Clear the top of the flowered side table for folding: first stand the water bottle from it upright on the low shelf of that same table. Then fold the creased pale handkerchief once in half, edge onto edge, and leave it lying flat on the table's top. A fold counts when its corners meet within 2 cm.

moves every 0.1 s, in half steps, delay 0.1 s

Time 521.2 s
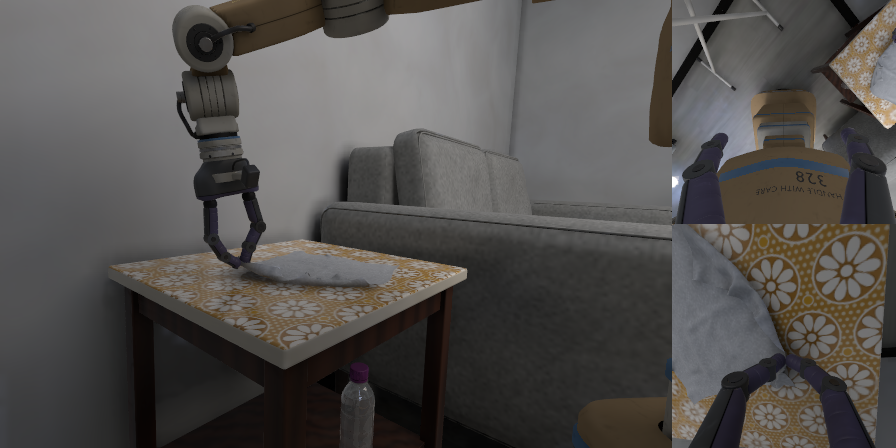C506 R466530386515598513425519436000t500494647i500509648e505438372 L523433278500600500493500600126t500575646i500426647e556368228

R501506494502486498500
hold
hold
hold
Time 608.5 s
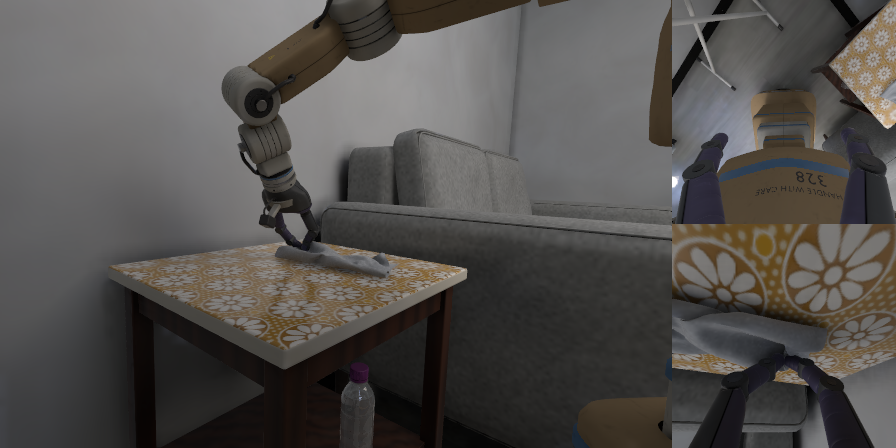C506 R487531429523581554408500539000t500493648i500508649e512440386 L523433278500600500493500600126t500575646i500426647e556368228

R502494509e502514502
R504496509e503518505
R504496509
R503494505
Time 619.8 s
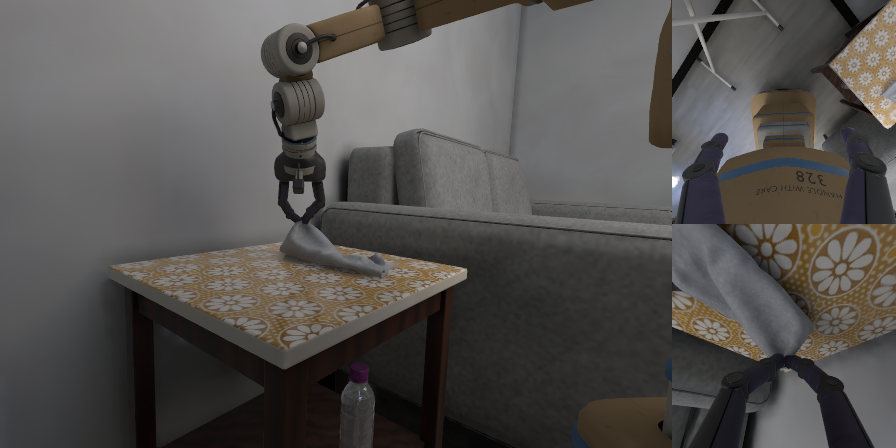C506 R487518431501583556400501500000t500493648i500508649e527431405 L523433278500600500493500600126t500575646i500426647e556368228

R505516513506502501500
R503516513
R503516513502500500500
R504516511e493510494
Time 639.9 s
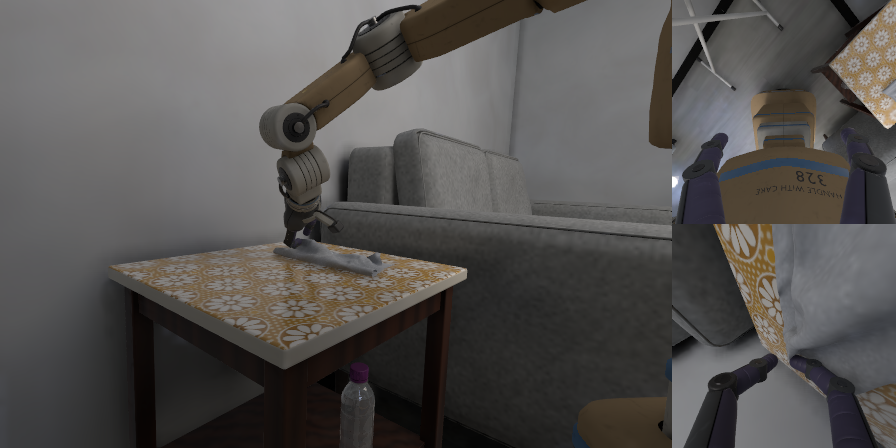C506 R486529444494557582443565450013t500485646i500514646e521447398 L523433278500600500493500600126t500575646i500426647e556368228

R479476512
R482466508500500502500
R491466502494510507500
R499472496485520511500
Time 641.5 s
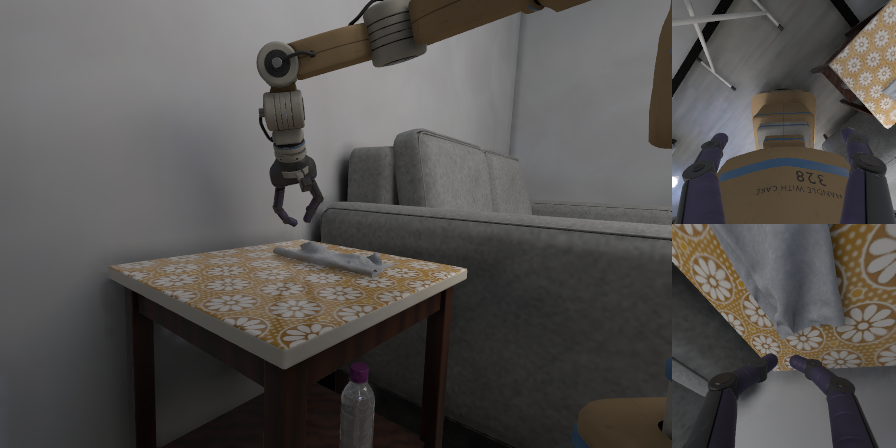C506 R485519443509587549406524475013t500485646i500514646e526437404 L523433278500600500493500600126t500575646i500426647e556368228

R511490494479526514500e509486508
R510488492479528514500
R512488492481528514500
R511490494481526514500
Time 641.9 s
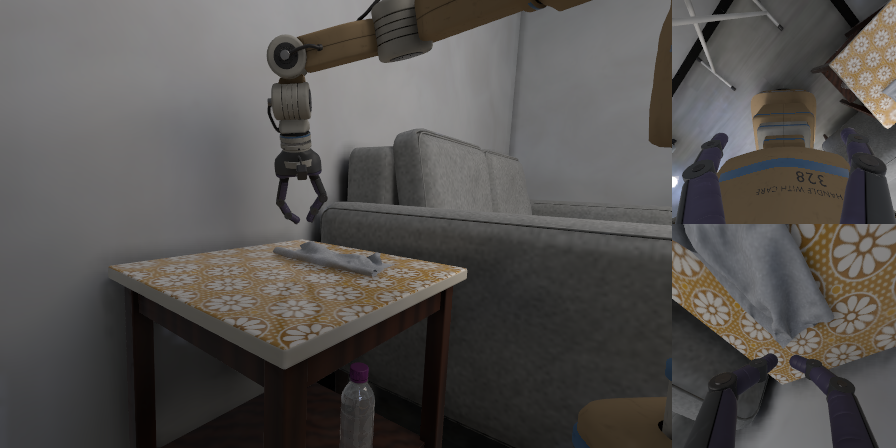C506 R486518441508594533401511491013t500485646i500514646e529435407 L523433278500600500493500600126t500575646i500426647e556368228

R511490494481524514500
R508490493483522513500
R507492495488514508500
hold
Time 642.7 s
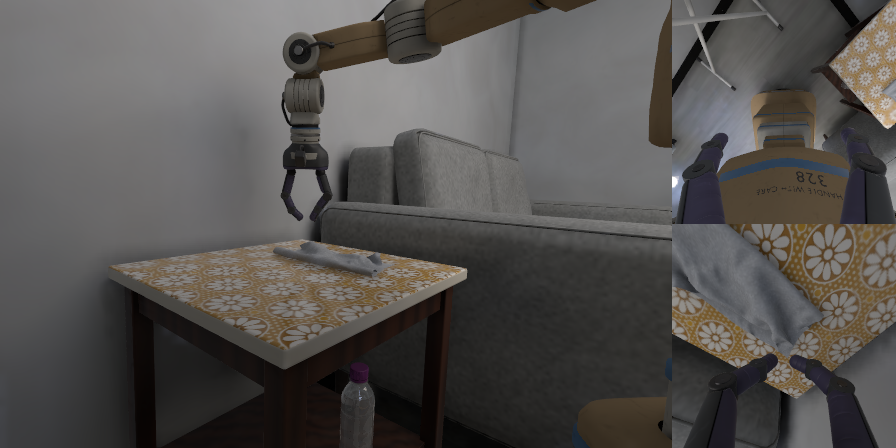C506 R488517440502598517400500510013t500485646i500514646e537434412 L523433278501600500493500600126t500575646i500426647e556368228

R540498486494472517500t500497500
R540498484492468519500
R544500483492466519500
R544500483492466519500
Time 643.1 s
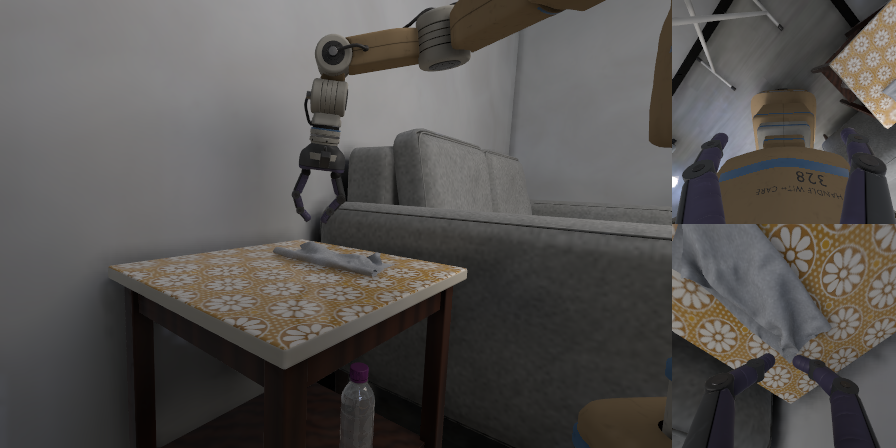C506 R495517437487598512401489489020t500481646i500518646e557434421 L523433278501600500493500600126t500575646i500426647e556368228

R543500482492468519500
R542500484490466518500
R542500484490466518500
R542500484492466519500
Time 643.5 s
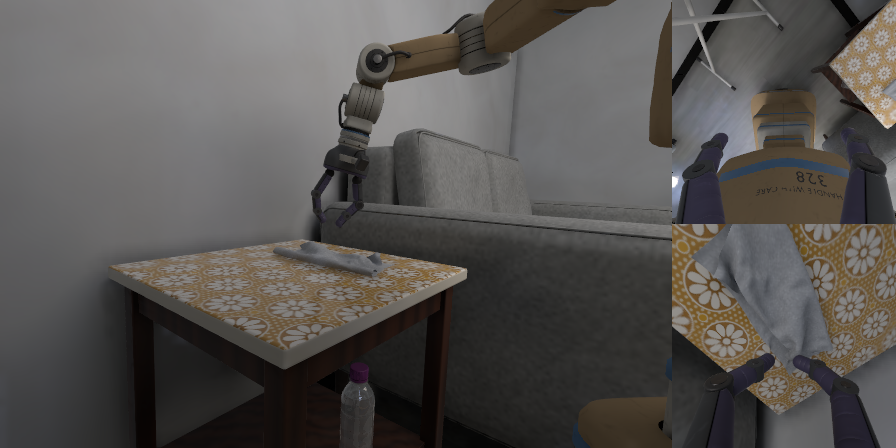C506 R502518434474597504408477470020t500481646i500518646e571433423 L523433278501600500493500600126t500575646i500426647e556368228

R542500484492468519500
R542500484492466519500e562504495
R542500486492468519500
R540502484492468519500
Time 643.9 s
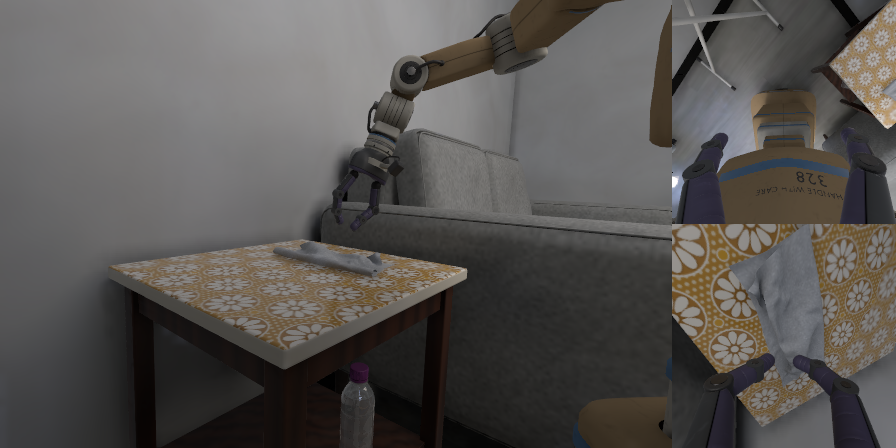C506 R512519430461592489423462448020t500481646i500518646e589433421 L523433278501600500493500600126t500575646i500426647e556368228

R547506479492468517500
R551512472493470515500
R552522466496480511500
R545530462497492505500
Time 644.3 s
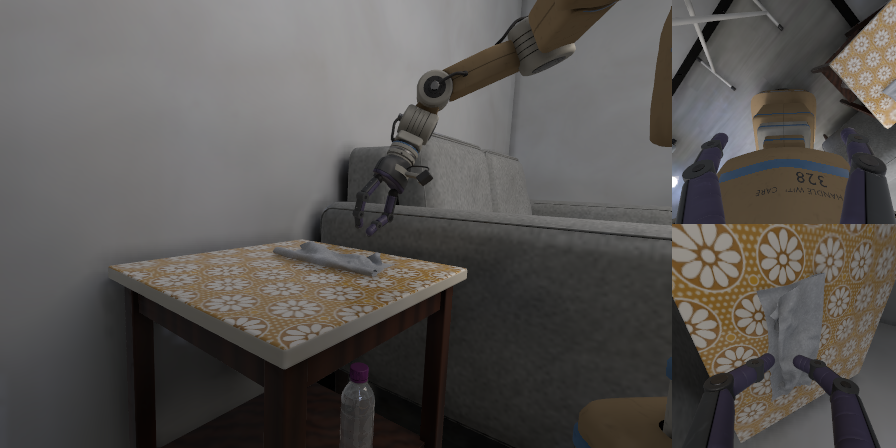C506 R521521425455586476441451435020t500481646i500518646e598433419 L523433278501600500493500600126t500575646i500426647e556368228

R529534469
R514532481
R504518491
hold
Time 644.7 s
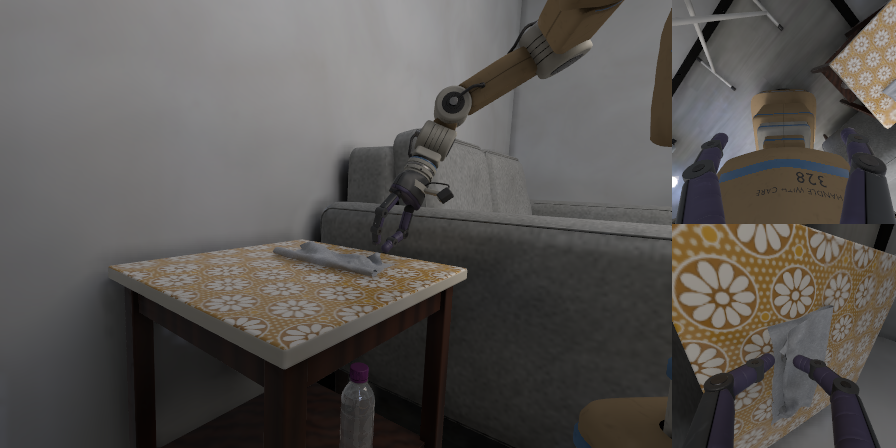C506 R526529419454585474443450435020t500481646i500518646e599434418 L523433278500600500493500600126t500575646i500426647e556368228

hold
hold
R499500496502498500500
R496502491
R494502489
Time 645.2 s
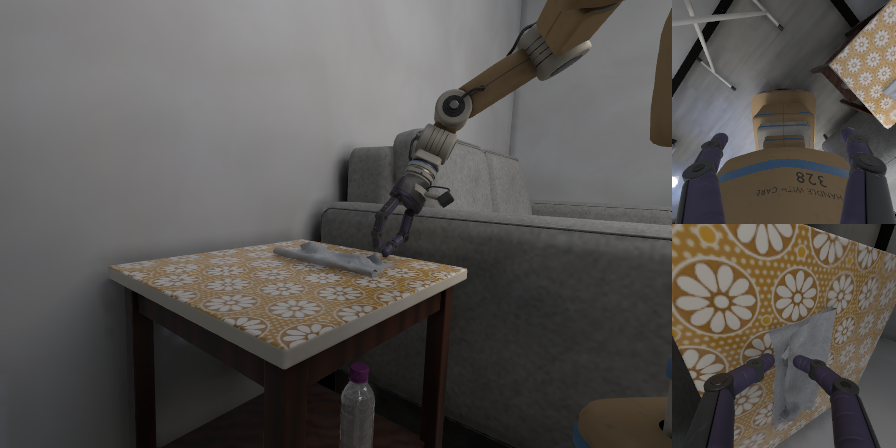C506 R526529419454585474443450435020t500481646i500518646e599435418 L523433278500600500493500600126t500575646i500426647e556368228

R494502489
R494500491
R492496490
R492496488
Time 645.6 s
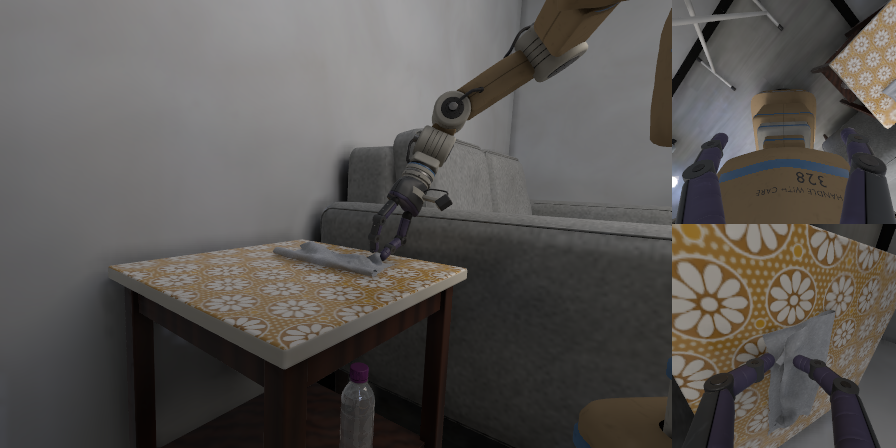C506 R524530417455585474443450434020t500481646i500518646e598435419 L523433278500600500493500600126t500575646i500426647e556368228

R492496488
hold
hold
R500496498
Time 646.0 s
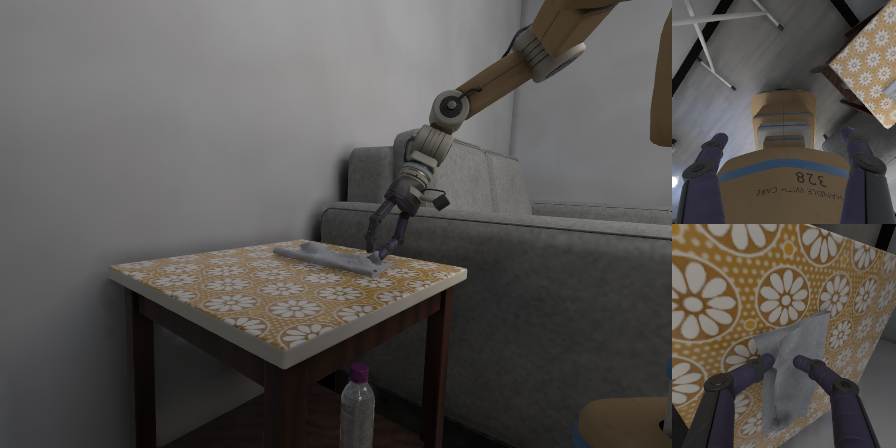C506 R523530415455585474444450434020t500481646i500518646e597435419 L523433278500600500493500600126t500575646i500426647e556368228

hold
Rt500505500i500495500
hold
Rt500505500
Rt500505500i500495500
Rt500505500i500495500
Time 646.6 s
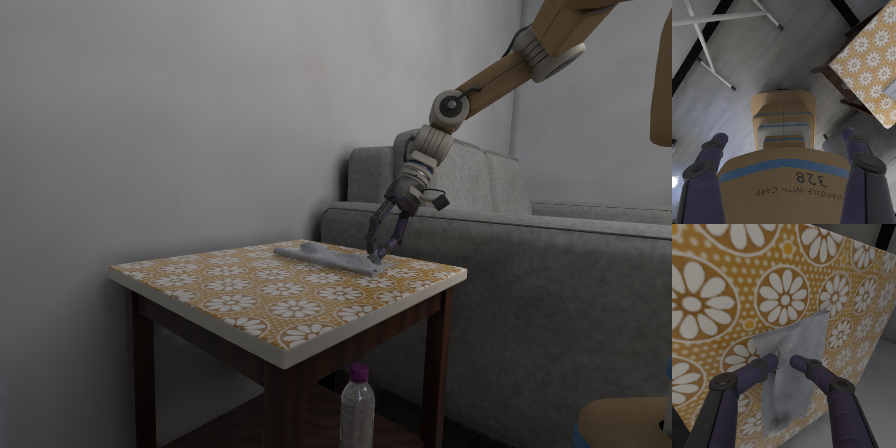C506 R523530415454585474444450434011t500486646i500514646e597435419 L523433278500600500493500600126t500575646i500426647e556368228

Rt500505500i500495500
Rt500505500i500495500
Rt500505500i500495500
Rt500506500i500495500
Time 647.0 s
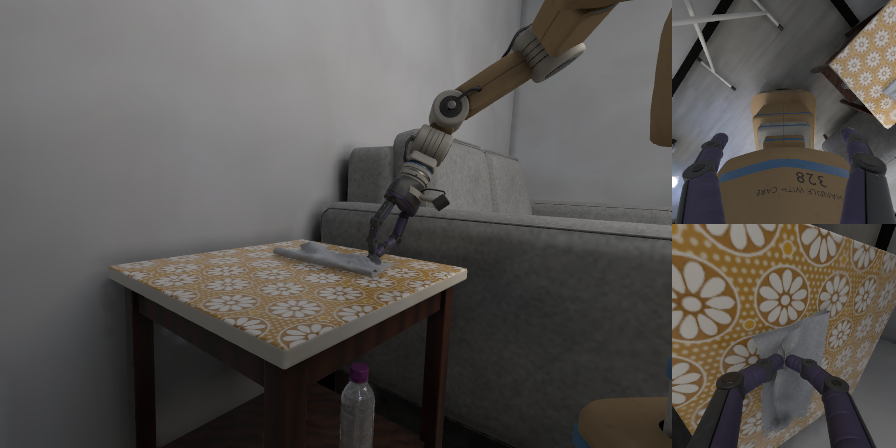C506 R523530415454585474444450434000t500492646i500509647e597435419 L523433278500600500493500600126t500575646i500426647e556368228

R502498500t500507499i500494499
Rt500504498i500496498
R504498501t500508496i500489496
Rt500511494i500485493
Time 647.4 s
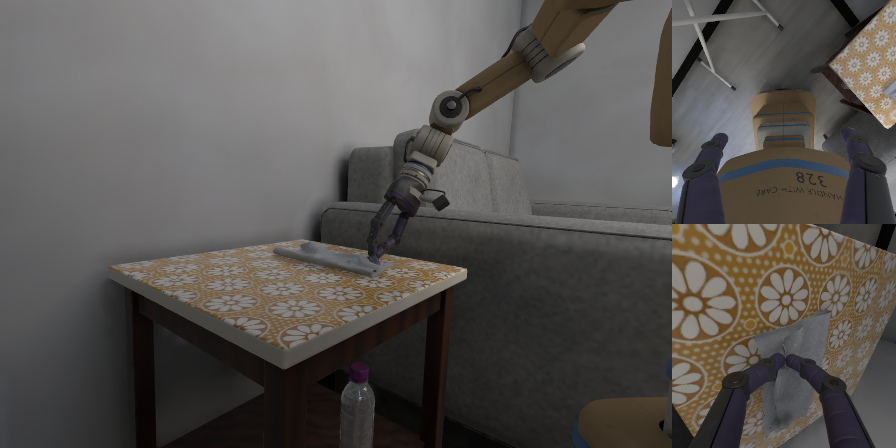C506 R523530415454585474444450434000t500493648i500509648e597435419 L523433278500600500493500600126t500575646i500426647e556368228

R504498501t500513494i500482492
hold
R502498500
R502498500
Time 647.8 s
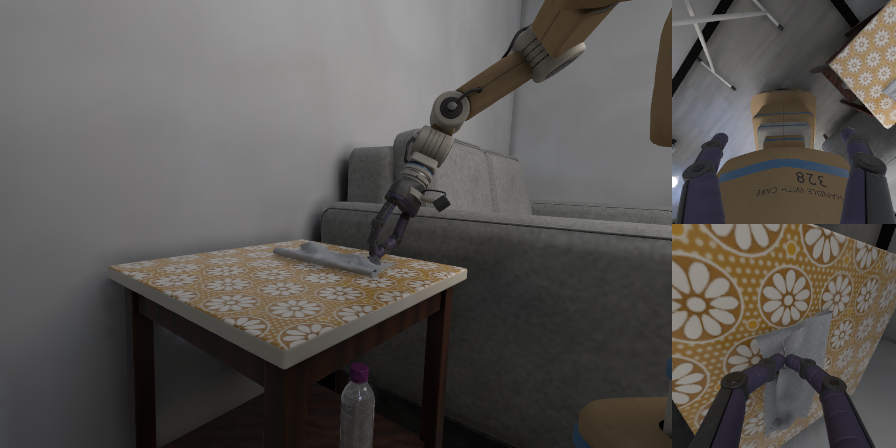C506 R523531416454585474444450434000t500493647i500508648e597435419 L523433278500600500493500600126t500575646i500426647e556368228

hold
hold
R502496498
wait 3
R502492498t500512495i500484494
R506488499t500511495i500486494e505502497
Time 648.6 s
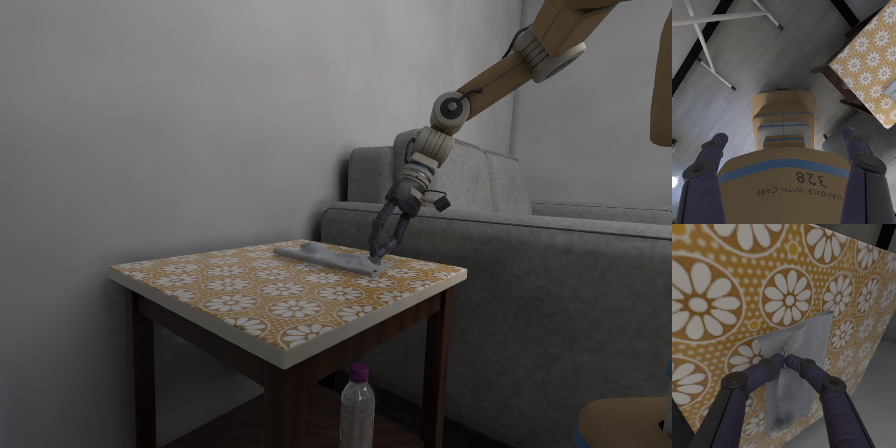C506 R524531416454585474444450434000t500493647i500508648e597435419 L523433278500600500493500600126t500575646i500426647e556368228

R509488498t500510495e509504496
R511490496t500510496i500487495
R513494497i500488495
R513496497
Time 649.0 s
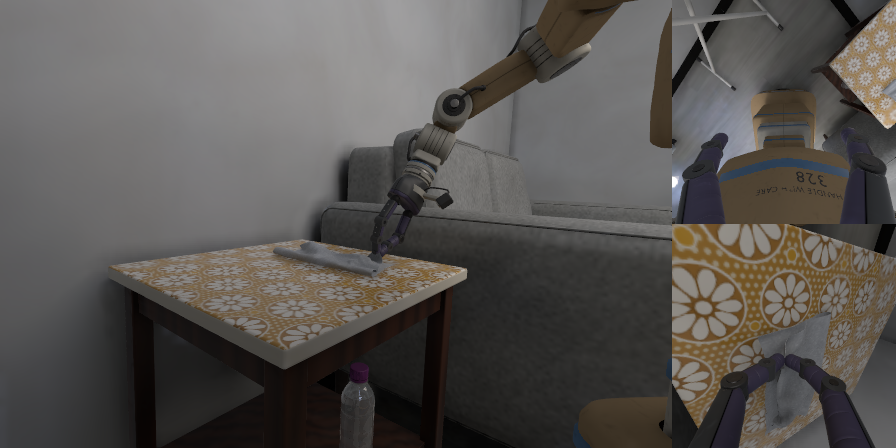C506 R525529416454585474443450434000t500493648i500508648e600435418 L523433278500600500493500600126t500575646i500426647e556368228

Rt500509496
Ri500489495
hold
hold
hold
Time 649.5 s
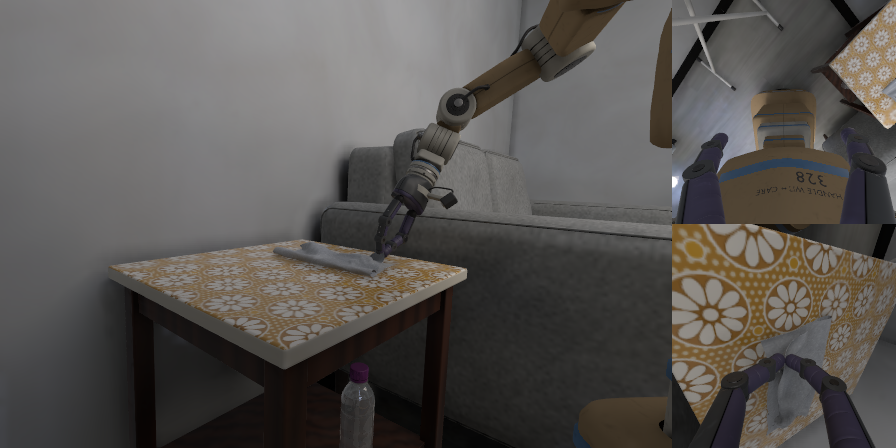C506 R526529416454585474444450434000t500493648i500509648e601435418 L523433278500600500493500600126t500575646i500426647e556368228

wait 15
R508498500496500501500
R514500501493500505500
R516500501492500507500
R514500501492500507500
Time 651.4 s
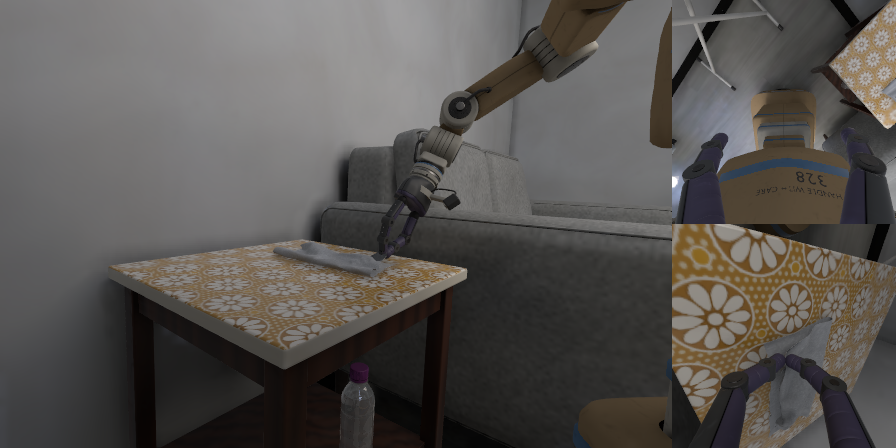C506 R528530416452583471445446436000t500494648i500509648e602436417 L523433278500600500493500600126t500575646i500426647e556368228

R515502499492500507500
R515502499492500507500
R510498500
hold
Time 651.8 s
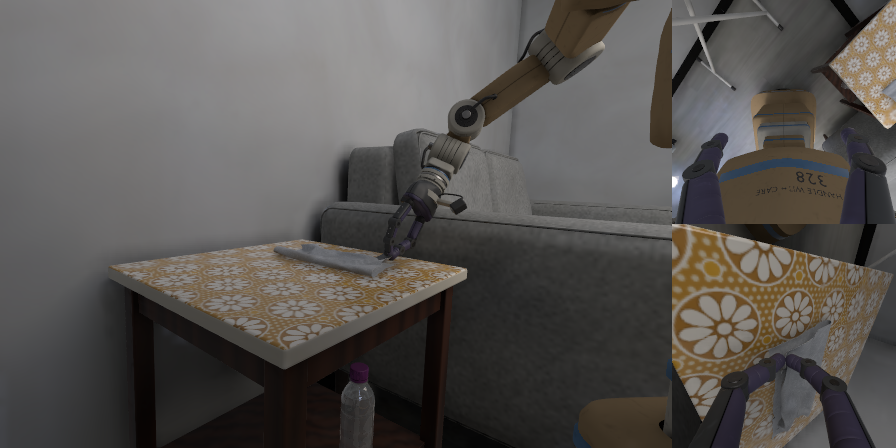C506 R531530416449580467447441439000t500494648i500509648e604436417 L523433278500600500493500600126t500575646i500426647e556368228

hold
hold
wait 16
R502500498505500497500
R504502499509502494500
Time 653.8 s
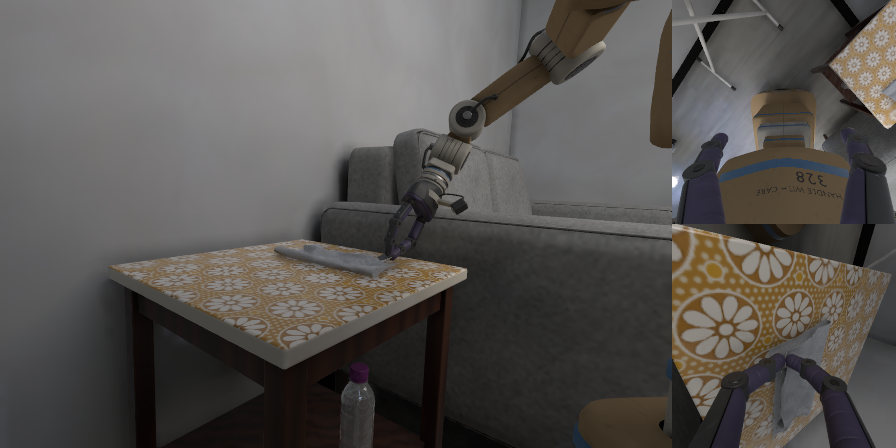C506 R531530416449580467447441439000t500494647i500509648e604437416 L523433278500600500493500600126t500575646i500426647e556368228

R505502497512502492500
R505500497512500492500
R502498498508500493500
hold
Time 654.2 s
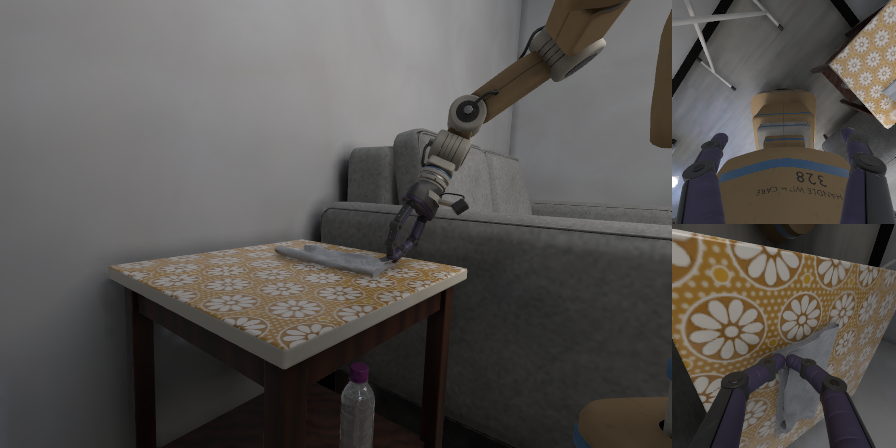C506 R532531416454585474443450435000t500494647i500509648e604435417 L523433278500600500493500600126t500575646i500426647e556368228

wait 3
Rt500507497i500489496
Rt500502498i500495497
Rt500494498i500503498
Rt500490499i500507499
Rt500490500i500508500
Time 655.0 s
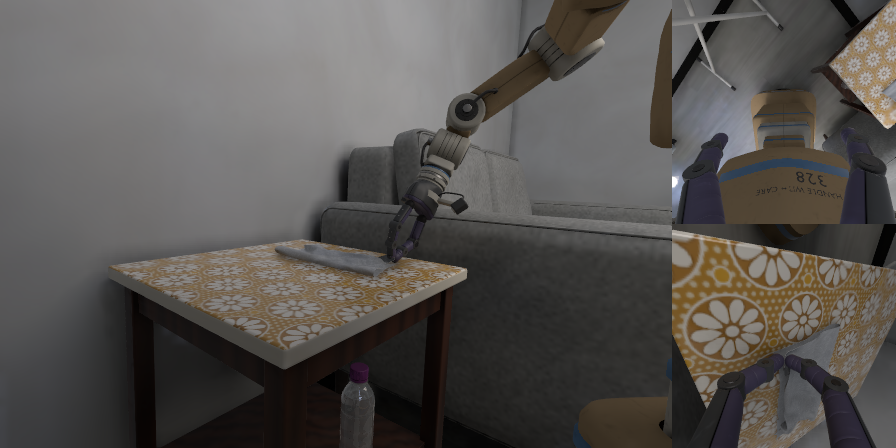C506 R532532416455585475443450435002t500491646i500509646e604435417 L523433278500600500493500600126t500575646i500426647e556368228

Rt500495500
Ri500502500
hold
R500496498
hold
R500494498
hold
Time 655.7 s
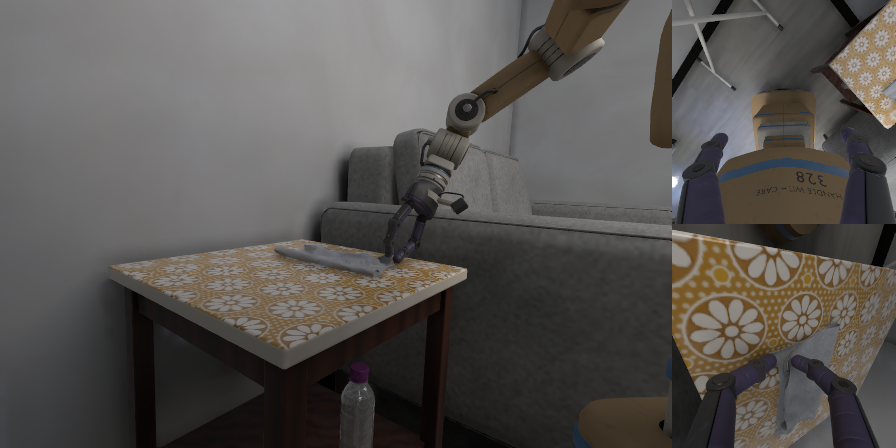C506 R531531416455585475443450435016t500483646i500516647e604435417 L523433278500600500493500600126t500575646i500426647e556368228

R502494498
R502494498
hold
R500494500
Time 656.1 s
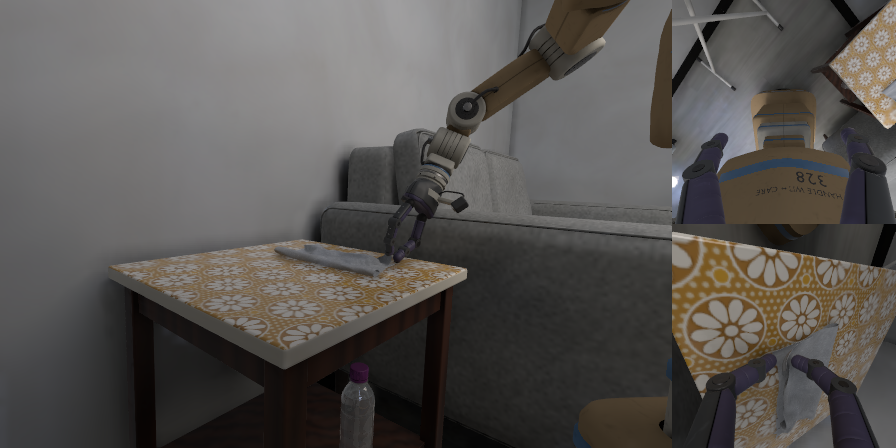C506 R532531416455585475443450435016t500483646i500516647e604435417 L523433278500600500493500600126t500575646i500426647e556368228

hold
hold
hold
R506494501
R511488506502498500500
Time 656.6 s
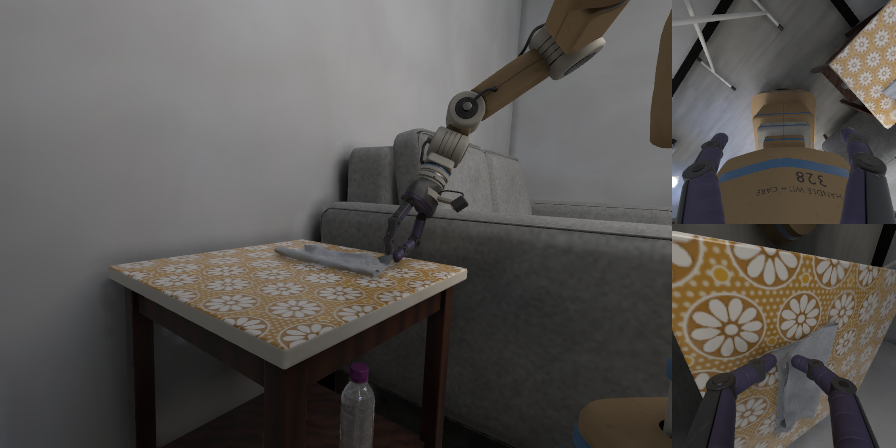C506 R532530416455585475443450435016t500483646i500516647e604434417 L523433278500600500493500600126t500575646i500426647e556368228

R511482508505498497500
R505478507508498493500
R501476504510500490500
R500476502513500488500
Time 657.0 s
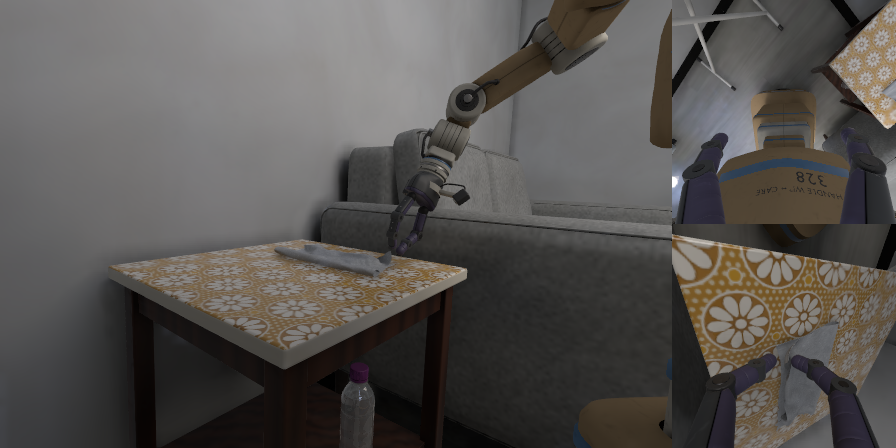C506 R533527418458588477442455432016t500483646i500516647e605432416 L523433278500600500493500600126t500575646i500426647e556368228

R498476502513500488500
R500478502512500490500
R500484502
R500492500502500498500
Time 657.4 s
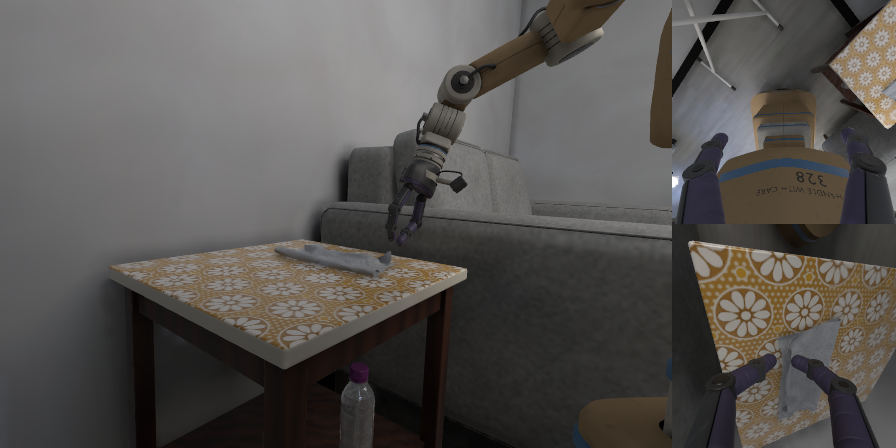C506 R533523419464592485439465429016t500483646i500516647e603429417 L523433278501600500493500600126t500575646i500426647e556368228

hold
hold
R481496512499502504500t500498500i500502500
R461496529500506508500
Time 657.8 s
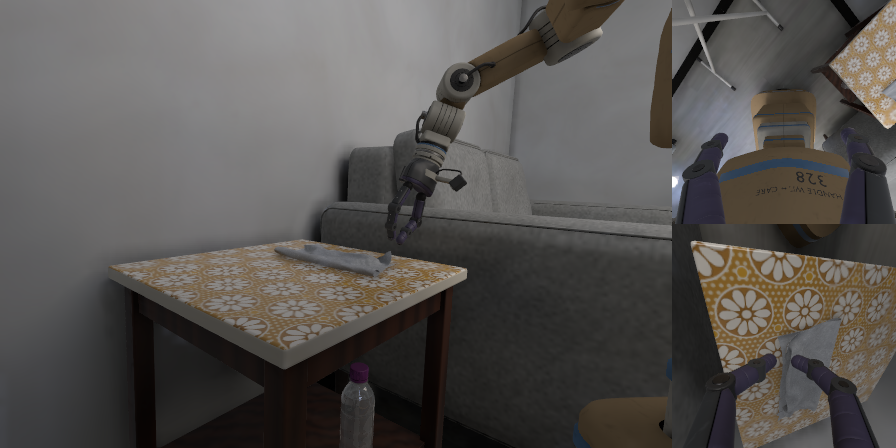C506 R531523420464592486439465429017t500483646i500516647e602429417 L523433278500600500493500600126t500575646i500426647e556368228

R449498540499508512500
R444498543499510514500
R443498545499510514500e465524511
R442496545499510512500
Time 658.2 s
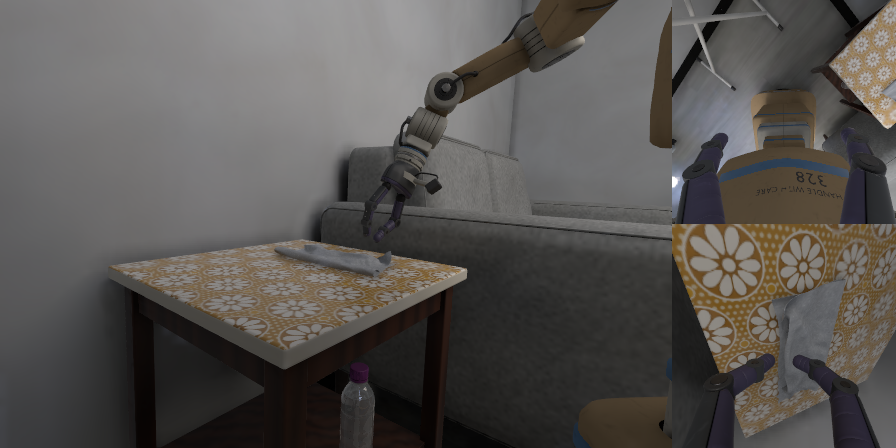C506 R519524429455588487438458434020t500481646i500518647e595432420 L523433278500600500493500600126t500575646i500426647e556368228

R442498545499510512500
R442500543499510512500
R443508537500508510500
R449518530500506508500
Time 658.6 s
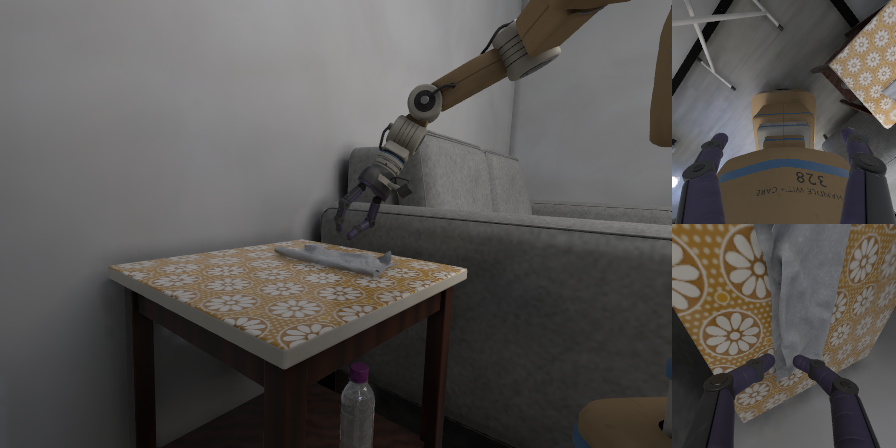C506 R508524437448585489437453438020t500481646i500518647e589434421 L523433278500600500493500600126t500575646i500426647e556368228

R459522520
R471518510
R485508505
hold
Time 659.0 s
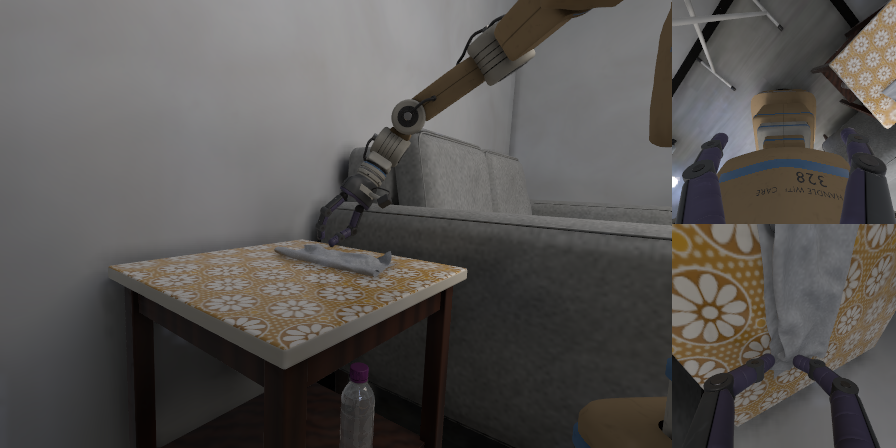C506 R500529441446583489437451439020t500481646i500518647e578436423 L523433278500600500493500600126t500575646i500426647e556368228

R502496498
hold
hold
R497500493
R494502491
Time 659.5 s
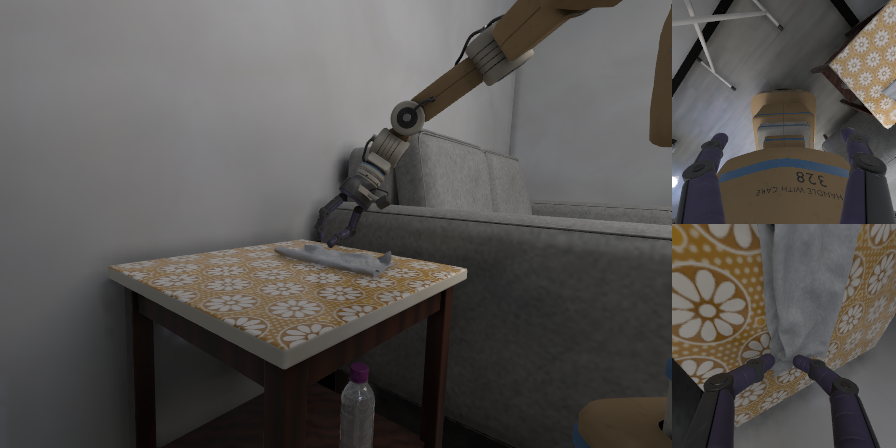C506 R500529441446583490437452439020t500481646i500518647e577437423 L523433278500600500493500600126t500575646i500426647e556368228

R492502488
R494500489502502500500
R492498488
R490496488
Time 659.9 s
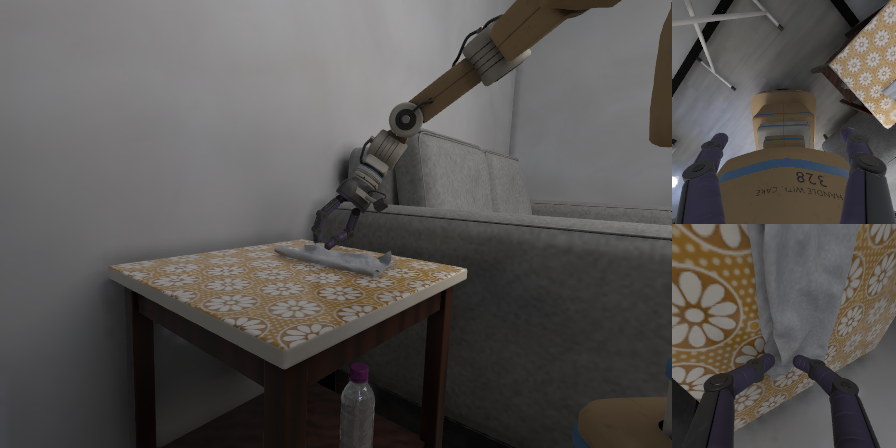C506 R498530439445583491437452439020t500481646i500518647e575437423 L523433278500600500493500600126t500575646i500426647e556368228

R491496486
R491496486
R492494490
R491492494
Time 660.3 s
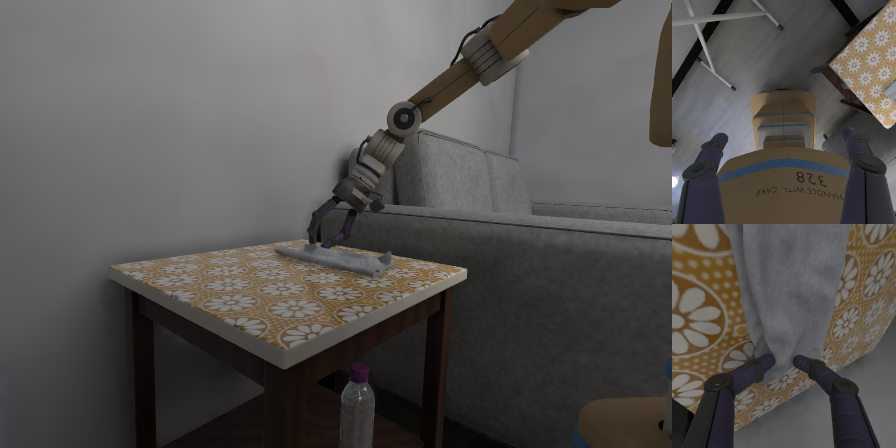C506 R496531437445583491437452439020t500481646i500518647e575437423 L523433278500600500493500600126t500575646i500426647e556368228

R490492498
R489490502
R491492506
R492494509
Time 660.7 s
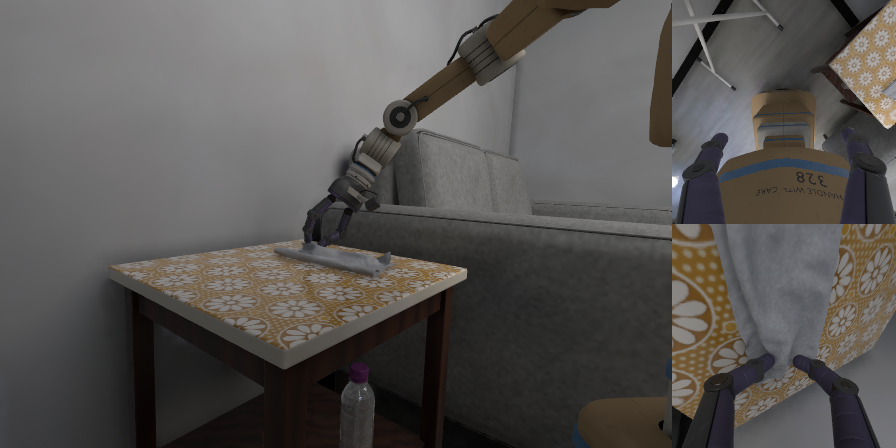C506 R493530437445583491437452439020t500481646i500518647e572437423 L523433278500600500493500600126t500575646i500426647e556368228

R492494511
R494494511
hold
R500496500
